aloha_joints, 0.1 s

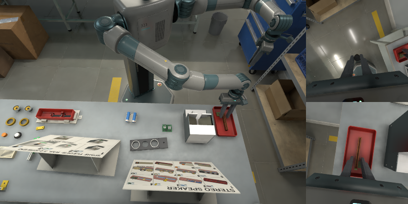R joints 82 -20 -101 49 -105 82 -76, 664 201 27, 22 -14 -97, -53 -85 1, 30. L joints 82 77 -72 110 91 -99 74, 500 500 189, 0 0 -100, 66 -75 0, 24. Torso joints 668. Base. Camera 823 -392 919, -45 25 -86, 50 87 0
[1.425, 1.338, -1.263, 1.915, 1.590, -1.736, 1.289, 0.19, 1.436, -0.345, -1.764, 0.858, -1.832, 1.435, -1.330, 0.23, 0.668, 0.000, 0.000, 0.000]

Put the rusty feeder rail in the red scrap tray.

[1.425, 1.338, -1.263, 1.915, 1.590, -1.736, 1.289, 0.12, 1.436, -0.347, -1.764, 0.854, -1.831, 1.436, -1.332, 0.23, 0.668, 0.000, 0.000, 0.000]
